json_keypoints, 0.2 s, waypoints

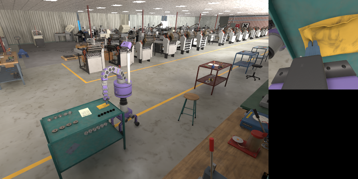R 453 121 14, 0 0 -100, 100 -2 0, 2. Base. Camera 1508 1947 1256, -61 -66 -43, -73 68 0
{"arm": {"points": [453.5, 120.3, 133.9, 441.9, 120.8, 13.9, 464.0, 120.3, 13.8]}, "base": [0.0, 0.0, 0.000]}

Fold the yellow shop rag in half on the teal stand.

{"arm": {"points": [454.6, 120.4, 131.6, 444.1, 120.7, 11.6, 464.1, 120.3, 11.6]}, "base": [-0.1, 0.0, 0.000]}
